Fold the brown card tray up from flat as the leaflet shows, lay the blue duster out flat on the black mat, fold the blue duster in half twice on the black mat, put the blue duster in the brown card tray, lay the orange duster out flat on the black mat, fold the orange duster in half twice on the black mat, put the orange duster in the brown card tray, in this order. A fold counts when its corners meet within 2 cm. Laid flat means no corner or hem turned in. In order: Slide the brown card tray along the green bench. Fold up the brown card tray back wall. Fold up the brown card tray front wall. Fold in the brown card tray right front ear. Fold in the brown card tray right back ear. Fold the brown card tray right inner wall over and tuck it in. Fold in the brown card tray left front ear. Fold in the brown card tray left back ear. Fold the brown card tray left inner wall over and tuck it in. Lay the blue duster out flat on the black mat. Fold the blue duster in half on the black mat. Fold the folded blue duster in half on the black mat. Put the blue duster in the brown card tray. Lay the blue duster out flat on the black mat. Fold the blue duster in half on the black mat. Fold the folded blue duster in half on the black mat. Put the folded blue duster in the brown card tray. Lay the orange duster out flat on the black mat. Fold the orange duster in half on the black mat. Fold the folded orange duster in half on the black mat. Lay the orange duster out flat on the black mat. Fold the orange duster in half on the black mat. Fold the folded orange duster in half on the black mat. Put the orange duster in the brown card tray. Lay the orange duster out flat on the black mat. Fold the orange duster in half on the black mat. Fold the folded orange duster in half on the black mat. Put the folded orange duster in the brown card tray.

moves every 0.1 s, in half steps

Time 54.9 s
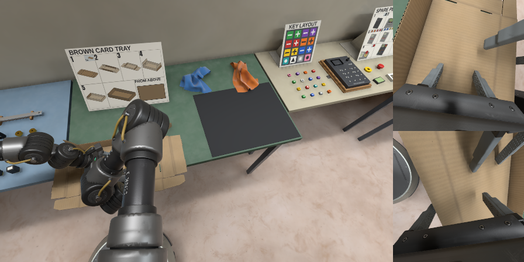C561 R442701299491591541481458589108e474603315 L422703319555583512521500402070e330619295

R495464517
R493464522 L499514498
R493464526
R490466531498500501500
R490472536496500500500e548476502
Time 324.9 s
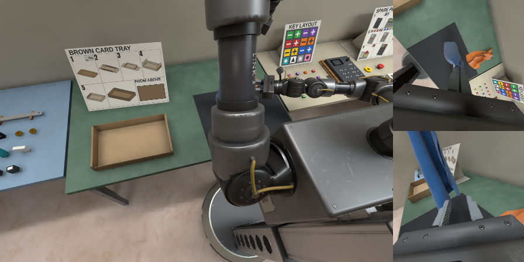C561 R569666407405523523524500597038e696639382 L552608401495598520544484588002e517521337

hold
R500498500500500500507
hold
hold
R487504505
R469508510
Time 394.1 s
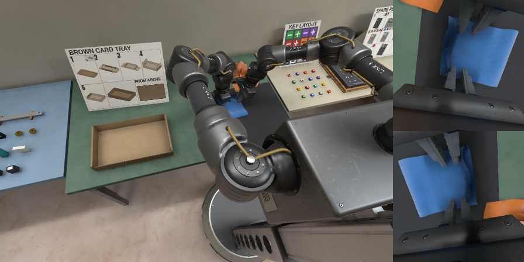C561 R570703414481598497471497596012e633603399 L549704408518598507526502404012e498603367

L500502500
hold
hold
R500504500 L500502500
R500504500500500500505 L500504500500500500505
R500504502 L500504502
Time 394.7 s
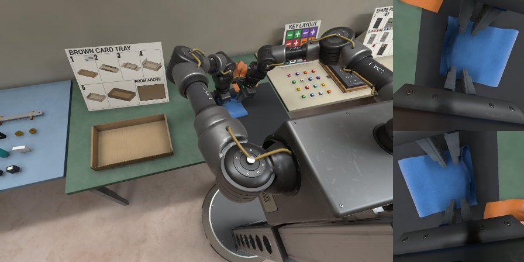C561 R570704414481598497471497596014e633603399 L549704408518598507526503404017e498604367

R499504504498500500512 L499504504500500500511
R499504506 L499504506498500500500
R496504507498500500507 L498504508498500500507
R496504509 L498504510
R498504508500498500506 L498504510500500500507
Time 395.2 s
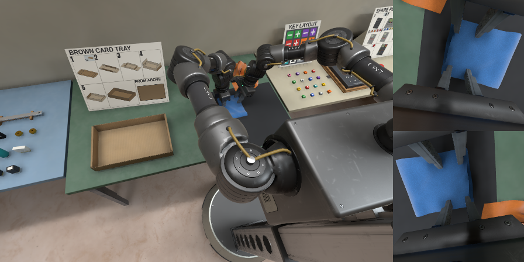C561 R569704416481598496471498596037e632604398 L549704410518598507527502404036e499604368

R498504510 L498504510
R498504508500500500505 L498504510500500500505
R498504508 L498504508
R499504506500500500504 L498504508500500500504
R499504506 L498504508
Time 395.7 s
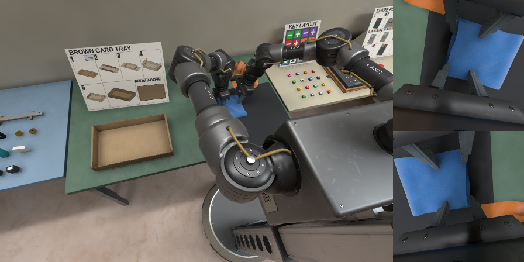C561 R569704417481598496470498595046e631604398 L548704412518598506527501404046e500604368

R499504506 L499502506
R499504506500500500500
hold
L500504502
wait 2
R500504500
R500498500 L500498502
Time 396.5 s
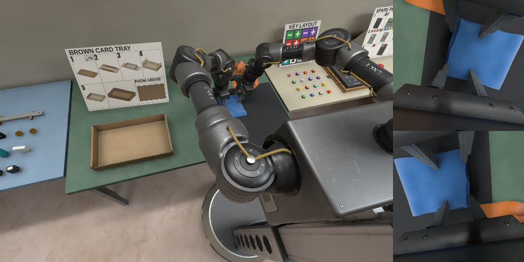C561 R569704418481598496470499595046e630604397 L548704412518598506527501404046e500604368

R500490500 L500488500
R504476501 L498474500e494474501
R512460501 L492460498
R526450504e528456514 L488452497
R539450509 L487450495
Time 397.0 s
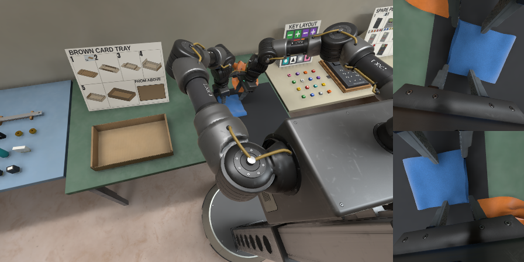C561 R571697419481598496470498595046e634598399 L547697412518598507527502404046e498598368

R537460510 L490460498
R523480507 L494478499498500500500
L500494500
R500500500
hold
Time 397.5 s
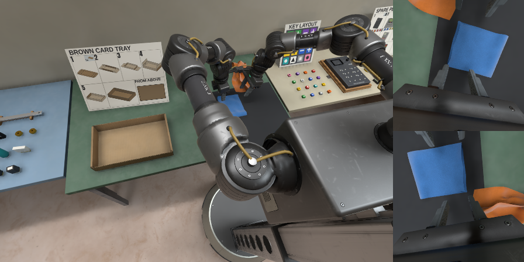C561 R576692420481598496470498595046e639594401 L545692412518598506527501404046e496594367

R502498500 L502500500
R514496503 L510500500500502502500
R529494508 L518502500499502506504
R548490513 L531504501497502512500
R562486516 L538504502495502515500
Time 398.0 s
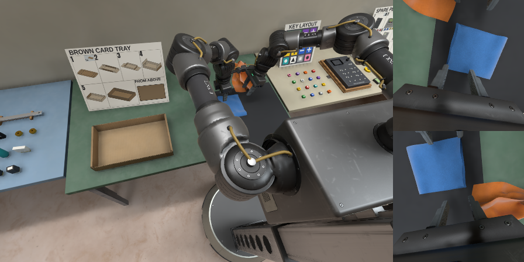C561 R581691421481598496470498595046e644593401 L548692412515599505526501403050e501594369

R571486520500500498500 L547506502495504515500
R571486520501500496503 L545508502495504515500
R571488522501500494500 L543512501497504514500
R570490526502502490494e529478500 L538518502497502512500
R571498532502502482500 L534526503498502510503
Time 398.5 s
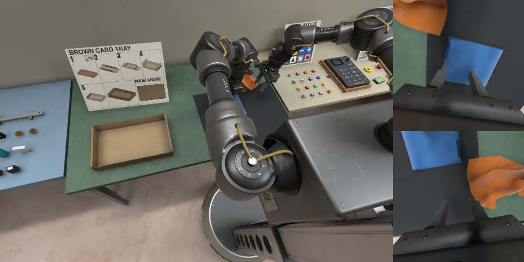C561 R597688426484599497470498595049e656589402 L558694412504600501523500403050e520596373

R568502536505502479489 L530532505
R555508531505502479500 L520534502
R539502525504502482500 L512526503500500500495
R522502513 L504522501
R507500504 L502520498
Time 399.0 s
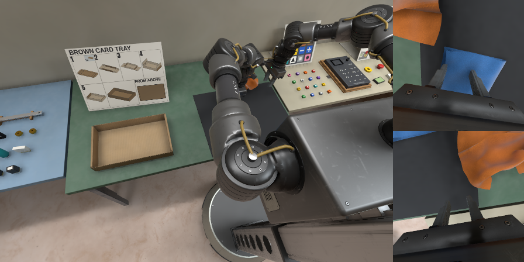C561 R611688433500600499472500596038e654587402 L564702413500600499522499402048e529601373

L500516498
L500512500
R500500500 L500508502
L500508500
hold
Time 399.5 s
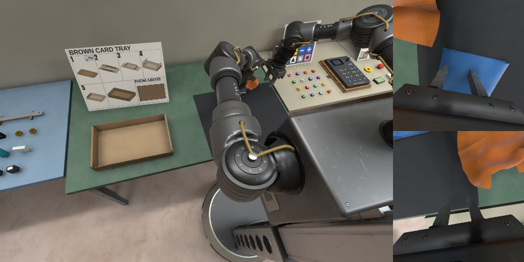C561 R611688433500600500472500596038e654587402 L564704413500600500522500402048e530603373

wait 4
R500502502
hold
hold
hold
L499506496498500500494
L499506494498500500490
L502506492498500500490
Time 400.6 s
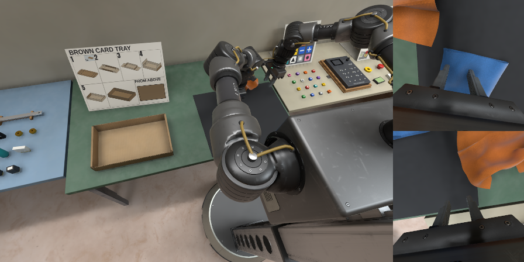C561 R611688434500600500472500596038e653587402 L564704413500600500522500402043e529603373

L502506490498500500490
L501506488498500500492
L501506488498500500490
L500506490498500500493
L502506490498500500490
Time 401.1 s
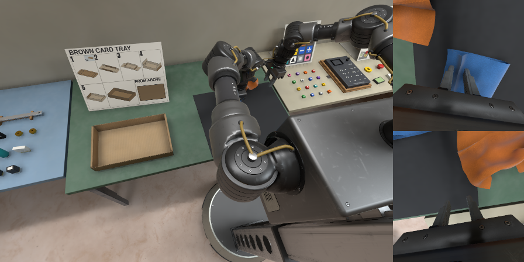C561 R611688434500600500472500596038e653587402 L564704411500600500522500403019e528603373

L502506490
L503506488498500500493
L501506488
L501504488498500500496
L500504490
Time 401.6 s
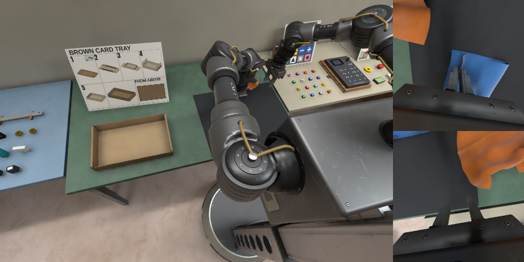C561 R611688434500600500472500596038e653587402 L565704409500600500522500403006e527603373

L502506490498500500495
L502506490
L502506490
hold
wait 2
L498506500500500500515
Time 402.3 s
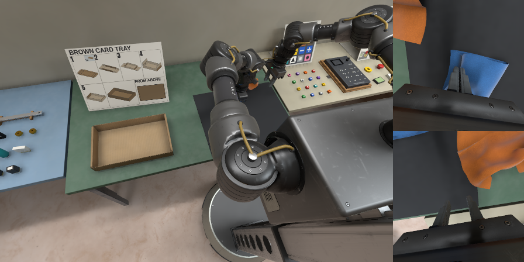C561 R611688434500600500472500596038e653587402 L565704408500600500522500403002e526603373

L498506502500500500510
L499506506
L498506508498500500508
L498506508
L496506507500500500510
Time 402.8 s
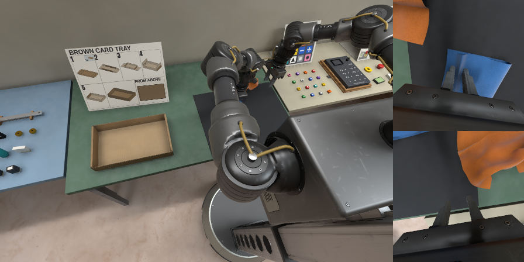C561 R611688434500600500472500596038e653587402 L565704409500600500522500403018e527603373

L496506507
L496506507500500500506
L498506508
L498506508498500500506
L499506506
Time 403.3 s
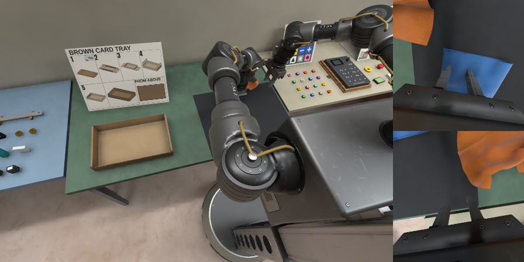C561 R611688434500600500472500596038e653587402 L564704411500600500522500403035e528603373

L497506505500500500507
L496506507
L496506507500500500506
L498506508
L499506506
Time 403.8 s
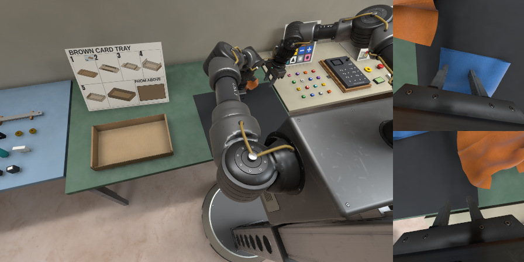C561 R611688434500600500472500596038e653587402 L564704412500600500522500403048e529603373

hold
hold
hold
L498494500
L498482498498500500497
L500472484
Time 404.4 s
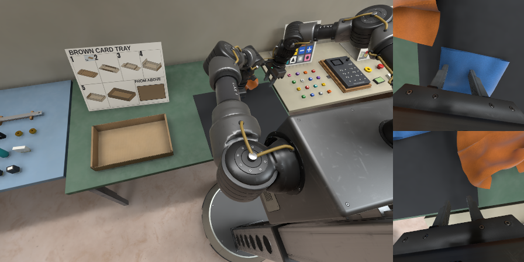C561 R611688434500600500472500596038e653587402 L564703413500600500522500402048e529602373

L502468466500500500496
L503476449502500500500
L502488443502498500497
L503496441502498500500e468492497
L502500443
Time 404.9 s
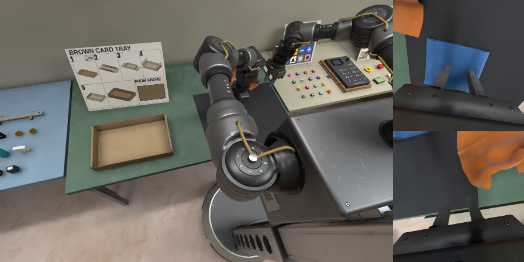C561 R611688434500600500472500596038e653587402 L564698402500600501523501403041e520598373

L502504443
L502510443500498500500
L504514456
L504520472500500500503
L503520486
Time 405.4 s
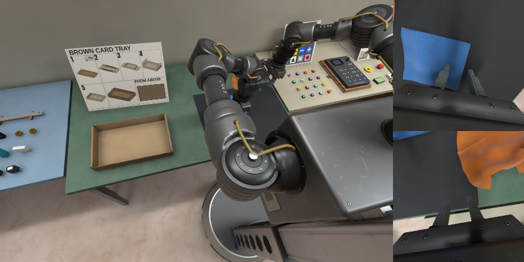C561 R611688434500600500472500596038e653587402 L565700391500600502524502403041e516601372

L501520496
L500516500500500500495
L498514500
L500510498
L500508498
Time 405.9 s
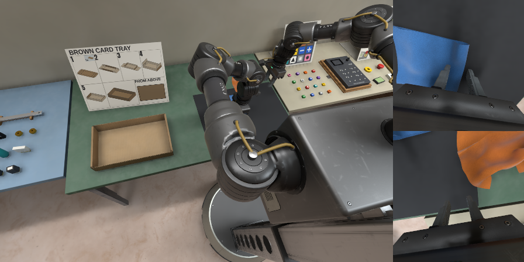C561 R611688434500600500472500596038e653587402 L565704390500600502524502403039e516603372

L500508498
hold
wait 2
L500506500498500500495
L500506502500500500490
L499506504
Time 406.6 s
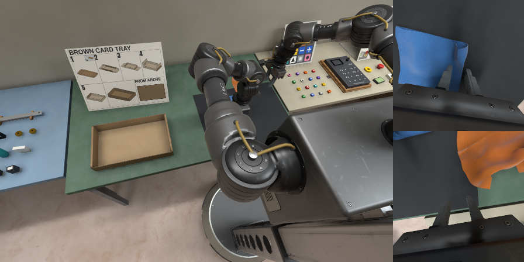C561 R611688434500600500472500596038e653587402 L565704390499600503524504403029e516603372

L499506504498500500495
L499506506498500500500
L499506506498500500495
L499506506
L499506506500500500495
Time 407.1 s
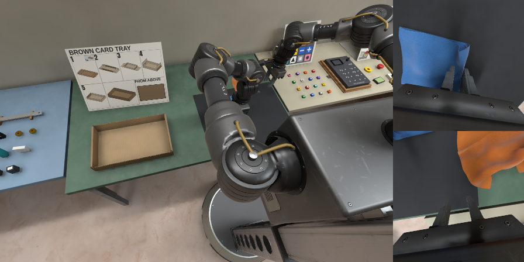C561 R611688434500600500472500596038e653587402 L565704392499600503524503403016e516603372

L498506508500500500500
L497506505498500500494
L497506505
L499506506498500500496
L498506508
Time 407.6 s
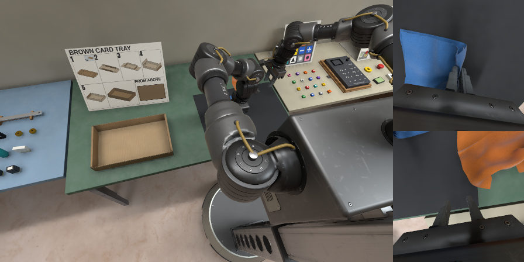C561 R611688434500600500472500596038e653587402 L565704393500600502524502403007e517603372

L498506508
L498506508
L498506508502500500500
hold
hold
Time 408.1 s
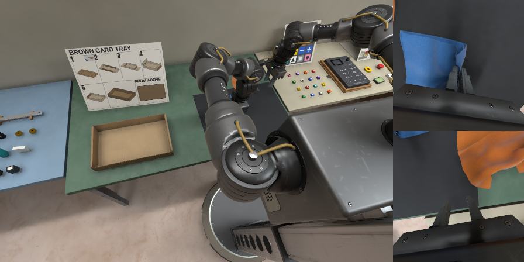C561 R611688434500600500472500596038e653587402 L564704394499600503524503403007e517603372

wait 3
L498500500e502492502
L498492500
L498480500
L496466499502500500495
L495448497504500501500
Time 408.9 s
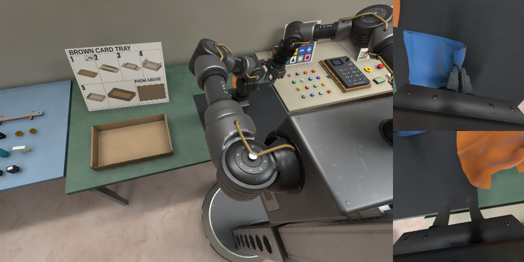C561 R611688434500600500472500596038e653587402 L564701394499600503524504403005e516600372

L493436494504498501500
L492430492504498501500
L488430491504500501500
L486430489506500501500
L482432488506500501500e477442495
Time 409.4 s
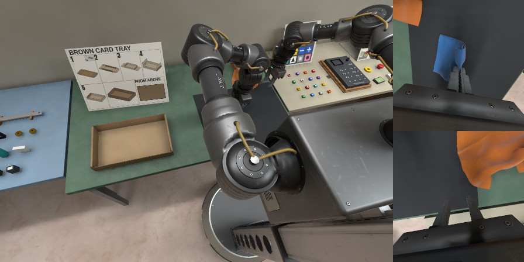C561 R611688434500600500472500596038e653587402 L561684392499600508524508403003e510588372

L479434485506500501500
L471434485503500503500
L465444482503500503500
L459444483504500501500e462442479
L449452478e459436472
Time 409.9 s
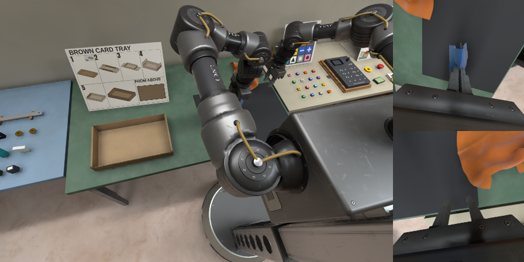C561 R611689434500600500472500596038e653586402 L554669388497599513524513404003e502575369

L444458477
L439462478500500500500
L437468478
L435472477
L435474477e443474463
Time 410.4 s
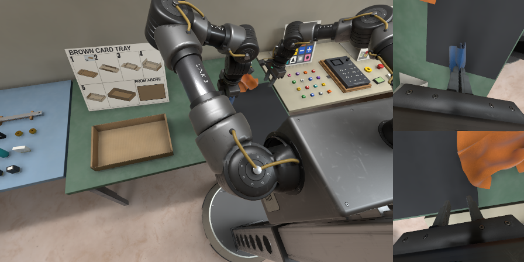C561 R611688434500600500472500596038e653587402 L539660383497599513524514404003e488565360

L435476477
L437478478
L447482482
L460486487
L479492493
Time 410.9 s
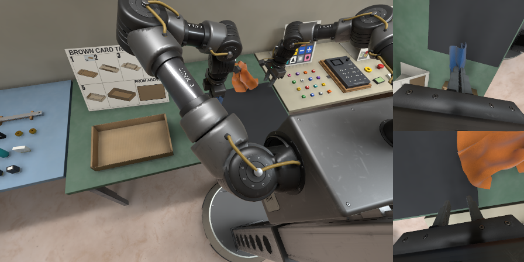C561 R611688434500600500472500596038e653587402 L525655378497599513524513404003e475561351

hold
hold
hold
hold
hold
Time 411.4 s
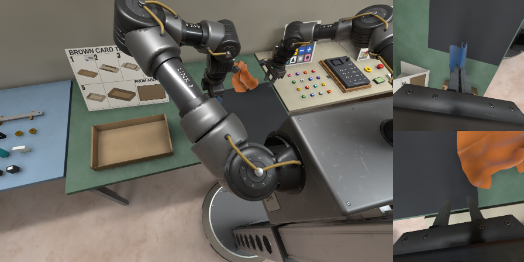C561 R611688434500600500472500596038e653587402 L524654378497599513524513404003e474561350

hold
hold
hold
L493500494500514502500
L486502491497530503500
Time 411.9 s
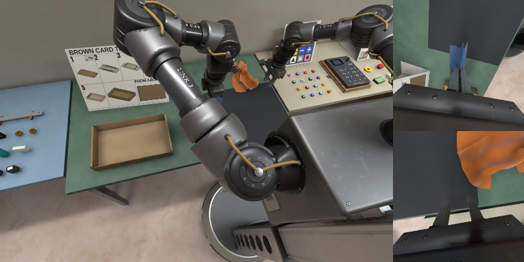C561 R611688434500600500472500596038e653587402 L524654378497599513521513403003e474561350

L482502488497538503500
L483504486495540503500
L483504486495540503500
L485504486495540503500
L483504486497540503500e484498482
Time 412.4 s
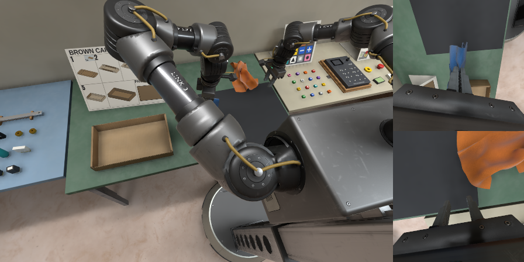C561 R611688434500600500472500596038e653587402 L520655375498599510487510401003e469563347

L483504486497540503500
L483502486496540501500
L482500488496540501500
L480504487497540503500
L478506487497538503500
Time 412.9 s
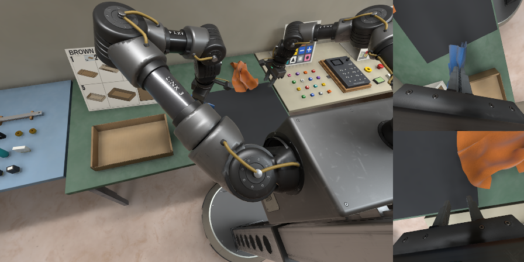C561 R611688434500600500472500596038e654587402 L515656371500600508454507411003e465563343

L479506485498540502500
L477506485496540501500
L475508484496540501500e482502482
L474508486498538502500
L472508488498540500500
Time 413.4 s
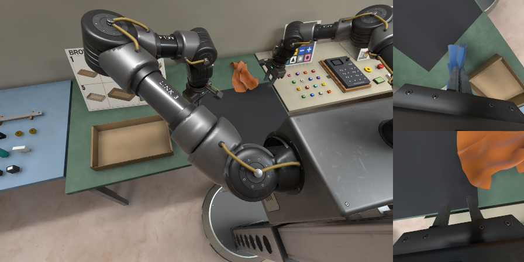C561 R611688434500600500472500596038e653587402 L510658368501600505430504429003e460564338

L469510485498540500500
L463512483498540498500
L458514485498540498500
L453516483499540496500
L449518482499538496500
